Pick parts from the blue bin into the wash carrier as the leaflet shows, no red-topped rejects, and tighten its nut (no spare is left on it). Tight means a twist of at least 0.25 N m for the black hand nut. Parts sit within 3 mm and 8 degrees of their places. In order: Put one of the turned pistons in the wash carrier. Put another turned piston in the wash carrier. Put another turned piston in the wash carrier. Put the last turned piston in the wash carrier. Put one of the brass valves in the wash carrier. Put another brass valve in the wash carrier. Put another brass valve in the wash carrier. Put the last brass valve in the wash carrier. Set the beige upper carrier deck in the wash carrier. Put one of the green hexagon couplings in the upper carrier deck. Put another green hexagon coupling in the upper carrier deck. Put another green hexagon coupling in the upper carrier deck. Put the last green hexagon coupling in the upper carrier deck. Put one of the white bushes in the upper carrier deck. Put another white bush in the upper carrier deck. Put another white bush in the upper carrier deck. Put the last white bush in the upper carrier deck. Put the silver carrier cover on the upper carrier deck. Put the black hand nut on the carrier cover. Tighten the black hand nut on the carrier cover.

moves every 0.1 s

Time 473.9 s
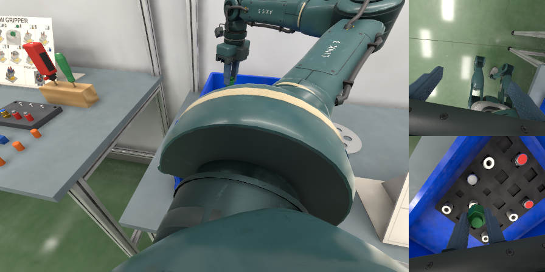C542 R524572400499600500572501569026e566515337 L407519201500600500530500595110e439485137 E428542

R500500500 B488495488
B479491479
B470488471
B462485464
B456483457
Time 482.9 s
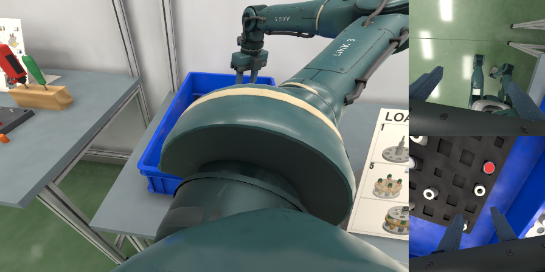C542 R537578397500600499589500545046e571513331 L407519201500600501530499595110e440485137 E428542

B521510523
B513506514
hold
hold
hold
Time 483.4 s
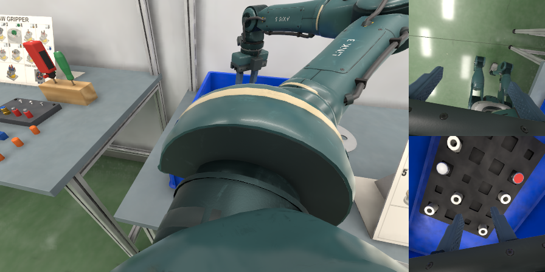C542 R537578397500600500589500545046e571513331 L407519201500600501530500595110e439485137 E428542

hold
hold
R507506500500502500500
R516513501500504500500
R529522502500507500500
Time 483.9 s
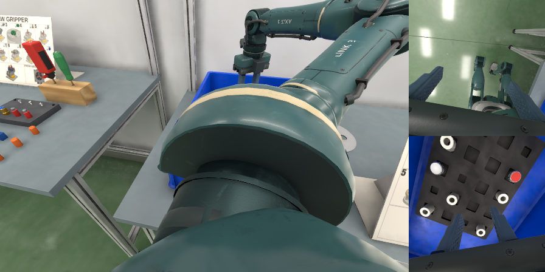C542 R540581398500600499591500542046e571514330 L407519201500600500530500595110e439485137 E428542

R538530503500510500500
R540536503500511500500
R534536503500509500500
R522531502500506500500e504514501
R509523500e502511502
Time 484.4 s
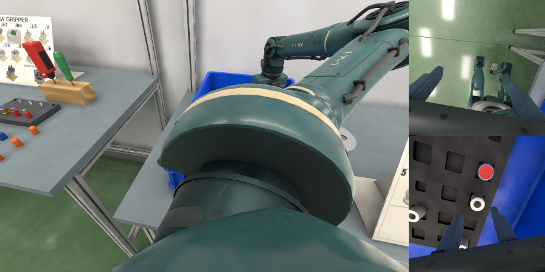C542 R558599399500600499596501526046e574520330 L407519201500600500530500595110e439485137 E428542

R502513500e500504501
Re500501500
R500500500
hold
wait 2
R501499500
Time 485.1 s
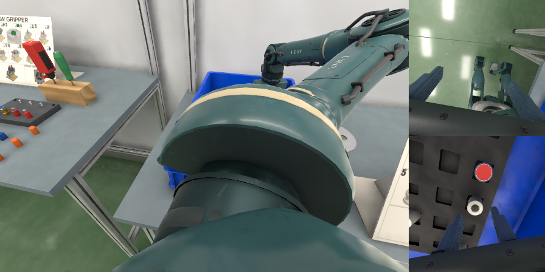C542 R559602399500600499597500526046e574522330 L407519201500600500530500595110e439485137 E428542

R502500500
hold
hold
hold
R497508502500500501500
